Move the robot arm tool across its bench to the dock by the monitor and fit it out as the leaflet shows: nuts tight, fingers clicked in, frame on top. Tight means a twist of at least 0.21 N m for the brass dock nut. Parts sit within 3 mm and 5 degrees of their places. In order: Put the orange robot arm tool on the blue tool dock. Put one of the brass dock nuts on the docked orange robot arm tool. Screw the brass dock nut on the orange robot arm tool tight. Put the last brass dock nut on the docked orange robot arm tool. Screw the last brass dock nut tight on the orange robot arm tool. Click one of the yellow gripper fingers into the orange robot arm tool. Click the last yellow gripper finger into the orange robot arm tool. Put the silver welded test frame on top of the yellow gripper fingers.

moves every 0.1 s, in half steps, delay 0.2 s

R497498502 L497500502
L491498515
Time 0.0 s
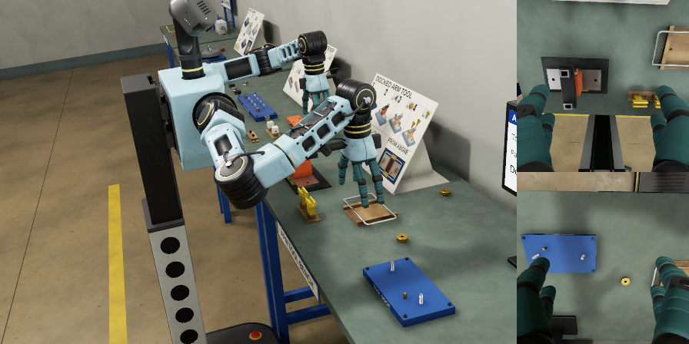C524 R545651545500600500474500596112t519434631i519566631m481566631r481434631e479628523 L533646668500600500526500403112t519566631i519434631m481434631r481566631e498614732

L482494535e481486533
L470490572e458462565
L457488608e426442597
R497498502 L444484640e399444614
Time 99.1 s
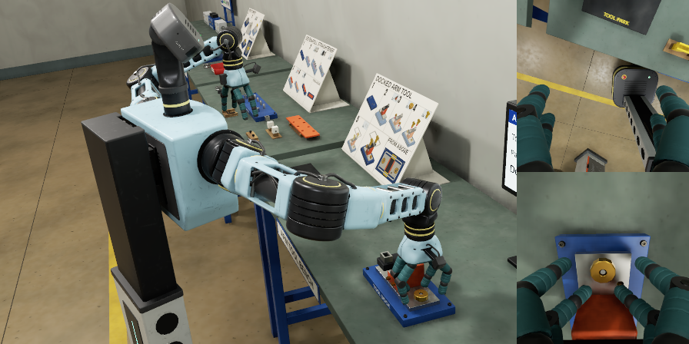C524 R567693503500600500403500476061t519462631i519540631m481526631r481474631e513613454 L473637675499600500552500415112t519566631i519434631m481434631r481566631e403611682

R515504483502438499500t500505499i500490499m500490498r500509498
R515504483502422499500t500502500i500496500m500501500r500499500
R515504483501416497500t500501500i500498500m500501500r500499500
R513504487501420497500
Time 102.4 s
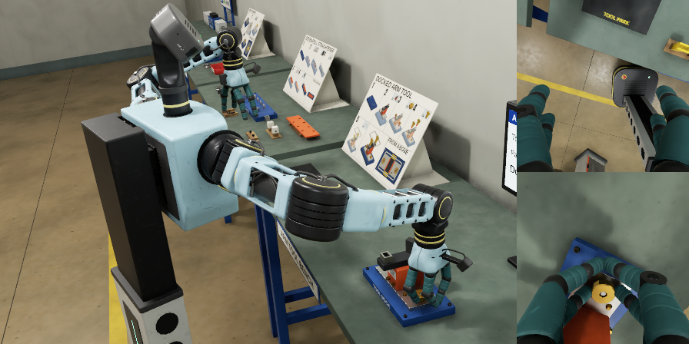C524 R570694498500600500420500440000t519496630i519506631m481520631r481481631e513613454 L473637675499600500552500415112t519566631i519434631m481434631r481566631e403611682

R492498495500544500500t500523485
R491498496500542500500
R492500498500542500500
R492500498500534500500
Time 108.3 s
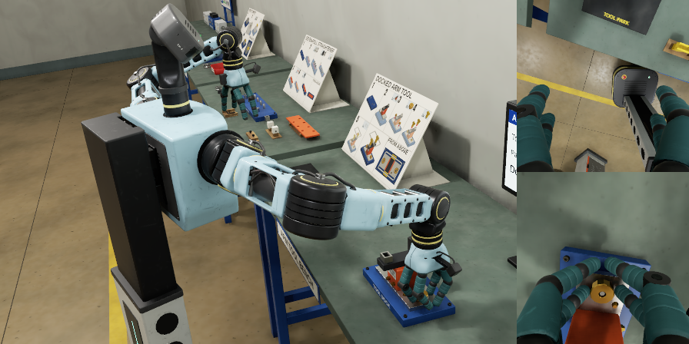C524 R569694497500600500409500458001t519491631i519508631m481522631r481477632e512612454 L473637675499600500552500415112t519566631i519434631m481434631r481566631e403611682

R497498499500502500500t500510495i500484492m500481494r500519494
R497498499500514500500t500519489i500471481m500468485r500533485
R494498499500526500500t500525484i500464471m500460476r500541476
R492498498502538499500
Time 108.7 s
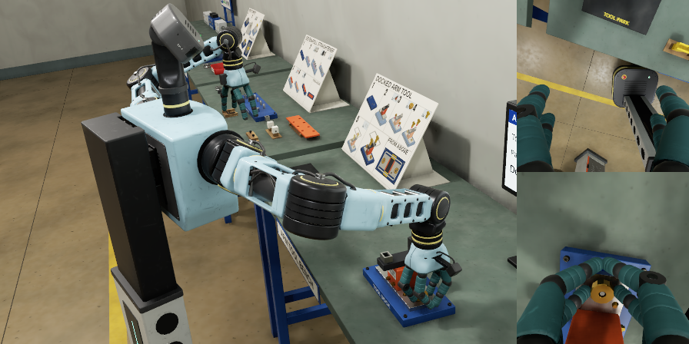C524 R569694497500600500408499460000t519494630i519505631m481519631r481479631e512612454 L473637675499600500552500415112t519566631i519434631m481434631r481566631e403611682

R490498499502542499500t500523485i500465472
R488498500502544499500
R489498502500542500500
R489498505500544500500
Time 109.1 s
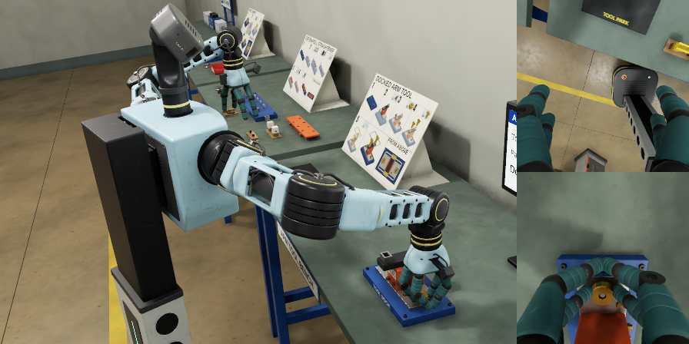C524 R569694496500600500402500480000t519495630i519505630m481518631r481481631e511611453 L474636674499600500552500415112t519566631i519434631m481434631r481566631e403611682

R490498506500542500500
R491498508500536500500
R498498504500496500500
Rm500463477
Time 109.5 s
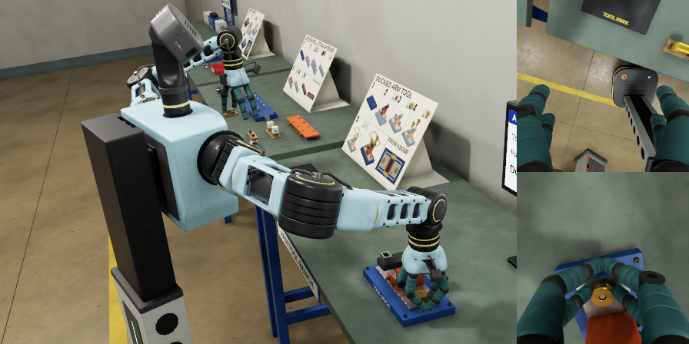C524 R567695495500600500400500505000t519495630i519505630m481517630r481482630e510610453 L473636674499600500552501415112t519566631i519434631m481434631r481566631e403611682

hold
Rr500536478
hold
hold
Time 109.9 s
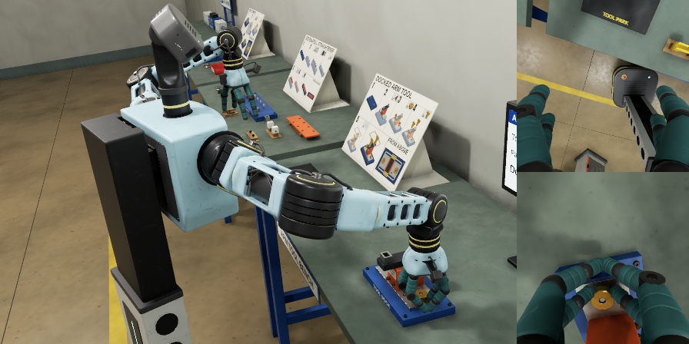C524 R568695494500600499400500497000t519495630i519505630m481516630r481483630e510610453 L473636674499600500552501415112t519566631i519434631m481434631r481566631e403611682

R493496512502516499500
R490496511502528499500
R490496511502528499500
hold
hold
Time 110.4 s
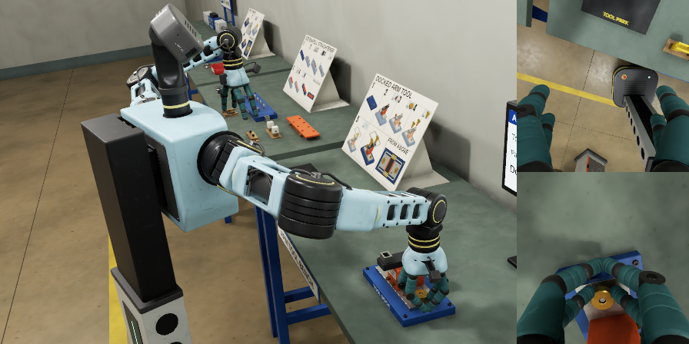C524 R567694494500600499400500507000t519495630i519505630m481515630r481483630e510610453 L473636674499600500552501415112t519566631i519434631m481434631r481566631e403611682

hold
Rm500466478
hold
R495496515500510500500
R492496517500524500500
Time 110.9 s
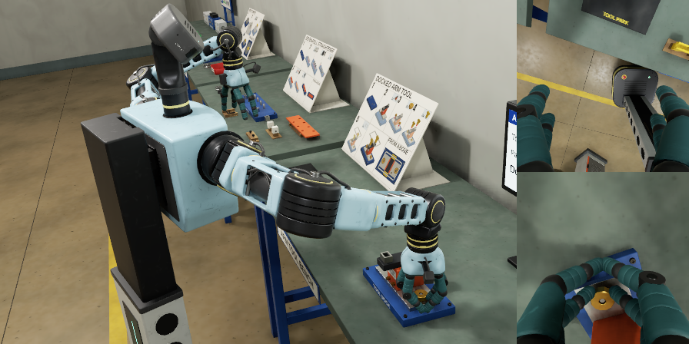C524 R567694494500600499401500511000t519495630i519505630m481515630r481483630e510609453 L473636674499600500552501415112t519566631i519434631m481434631r481566631e403611682

R492496517502530499500
R492498517503524501500
Rr500533479
R500496522m500470480r500531480
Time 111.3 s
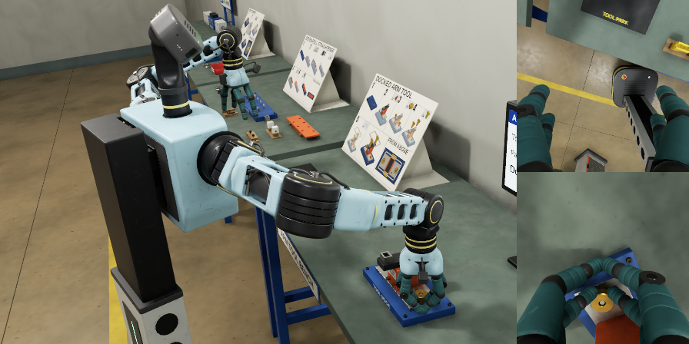C524 R566695493500600499403500525000t519495630i519505630m481510628r481488629e509609453 L473636674500600500552501415112t519566631i519434631m481434631r481566631e403611682

Rm500471481
hold
Ri500466473m500472481r500530481
R502494522t500513492i500477484m500481489r500521489
Rt500493499i500502497m500501499r500502499
R502492522t500481501i500521500m500516502r500487502
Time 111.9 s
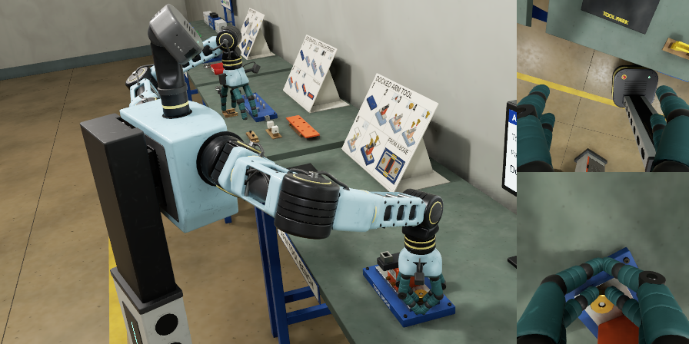C524 R565695493499600499403500526000t519495630i519505630m481511628r481487629e509609453 L473636674500600500552501415112t519566631i519434631m481434631r481566631e403611682

R501492521t500479502i500523501m500518502r500485502
Rt500483502m500517502r500486501
R499496506500496500500m500509501r500490500
R506496501502476499500m500502500r500497500
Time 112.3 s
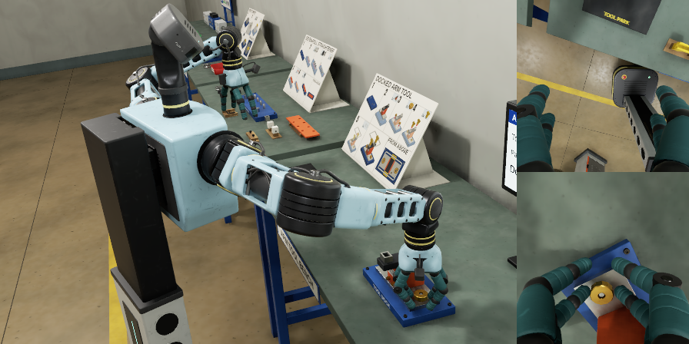C524 R566694497500600499403500525035t519474631i519525631m481528631r481472631e510609453 L473637676499600500552500415112t519566631i519434631m481434631r481566631e403611682

R512496504502452499500m500499500r500501500
R517498508502426499500m500498500
R518500513502410499500
R516500514503402501500
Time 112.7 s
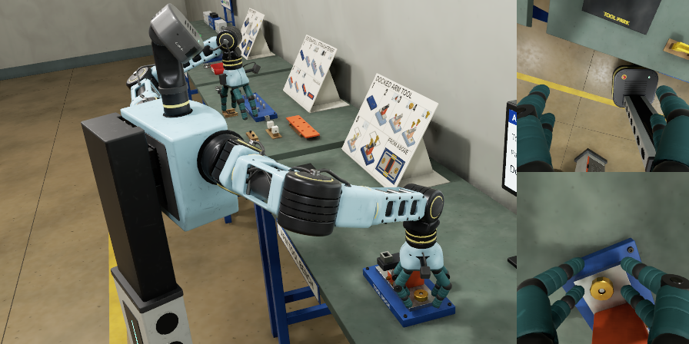C524 R568693497500600500400500498039t519473631i519527631m481528631r481471631e511610453 L473636675500600500552500415112t519566631i519434631m481434631r481566631e403611682

R515500512503408501500r500501500
R510498505502434499500
hold
R500500500500486500500
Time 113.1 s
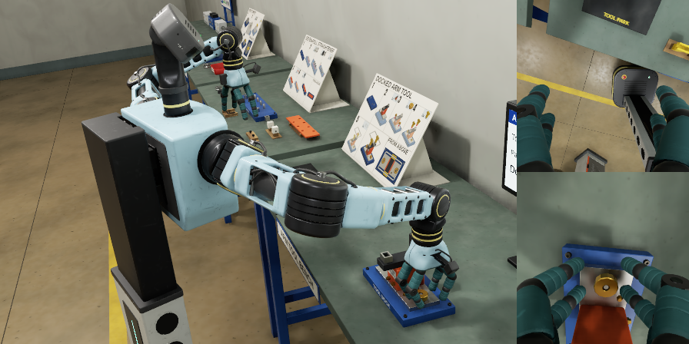C524 R570693499499600501410500456039t519472631i519527631m481528631r481472631e513612454 L473637675499600500552500415112t519566631i519434631m481434631r481566631e403611682

hold
R498500501
hold
R498500497t500505500i500496500m500495500r500505500
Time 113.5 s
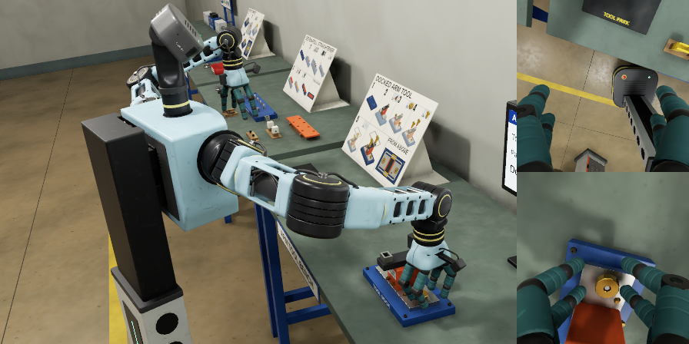C524 R570694499499600501413500451039t519472631i519527631m481528631r481472631e513612455 L473637675499600500552500415112t519566631i519434631m481434631r481566631e403611682

R495500489
R493502485t500505500i500496500r500505500
Rt500505500i500496500m500501500r500505500
Rt500505500i500496500m500503500r500505500
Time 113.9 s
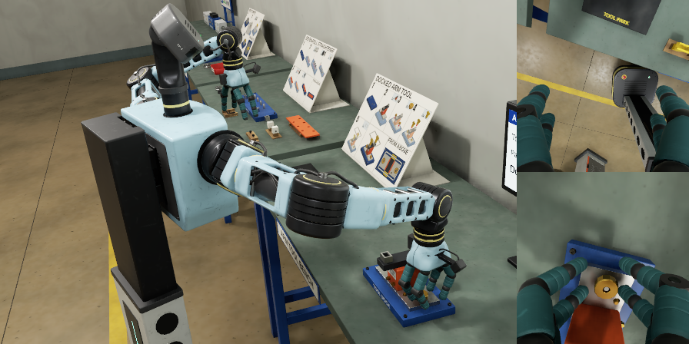C524 R570694498499600501413500451030t519477631i519524631m481524631r481477631e513612454 L473637675499600500552500415112t519566631i519434631m481434631r481566631e403611682

Rt500505500i500496500r500505500
Rt500505500i500496500r500499500
Rt500505500i500496500r500499500
Rt500505500i500496501r500499500
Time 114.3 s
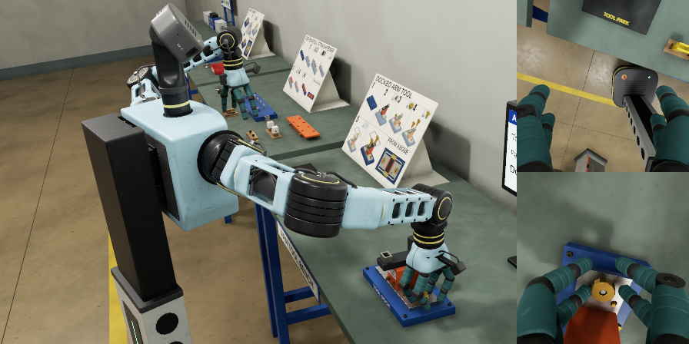C524 R570694498499600501413500451020t519483631i519519631m481527631r481479631e513611454 L473637675499600500552500415112t519566631i519434631m481434631r481566631e403611682

Rt500505500i500496501
Rt500505500i500496500
Rt500505500i500495500
Rt500505500i500494500
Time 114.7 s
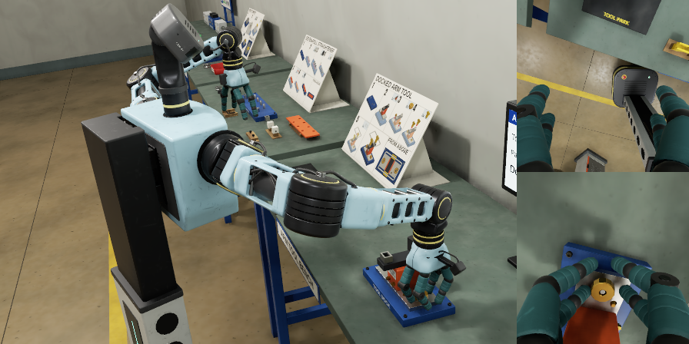C524 R570694498499600501413500451011t519489631i519516631m481527631r481478631e513611454 L473637675499600500552500415112t519566631i519434631m481434631r481566631e403611682

Rt500505500
Rt500504500i500495500
Ri500494500
Ri500494500
